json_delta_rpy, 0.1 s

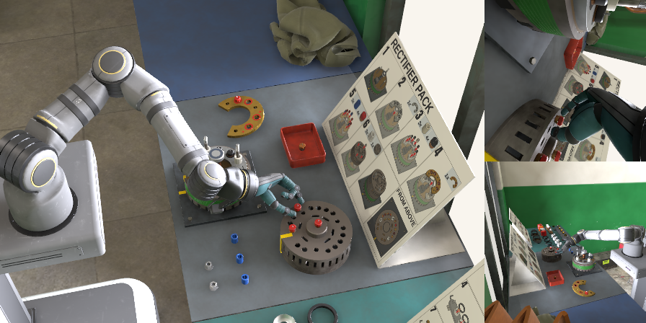R 590 -138 67, 63 -55 -56, 66 75 0, 15, tips 13 20 104, 13 58 105, 5 36 62. Base. Camera 315 -1001 1279, 12 64 -76, 98 -21 -2

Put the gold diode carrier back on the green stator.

{"arm": {"position": {"x": -2.3, "y": 0.8, "z": 3.4}, "rotation": {"roll": 0.1, "pitch": 0.5, "yaw": 0.0}, "grip": 0.19}}
